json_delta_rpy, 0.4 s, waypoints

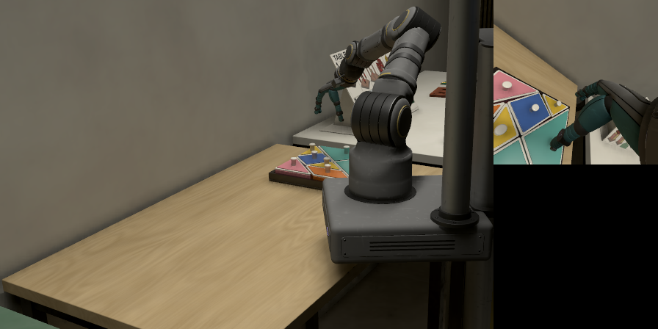R 129 -564 967, 1 -7 -100, 63 -78 6, 81, tips 13 -11 103, 17 87 105, 3 90 106. Base. Camera 258 1471 1497, 5 -95 -31, -100 -4 -4

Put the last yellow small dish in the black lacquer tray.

{"arm": {"position": {"x": -39.0, "y": 52.5, "z": 41.8}, "rotation": {"roll": 0.4, "pitch": 0.0, "yaw": 0.2}, "thumb": {"thumb_x": 0.1, "thumb_y": -0.3, "thumb_z": 0.1}, "index": {"index_x": 0.0, "index_y": 1.9, "index_z": -0.1}, "middle": {"middle_x": 0.0, "middle_y": 0.2, "middle_z": 0.0}}, "base": {"forward": 0.1, "left": 0.0, "turn_left": 0.0}}
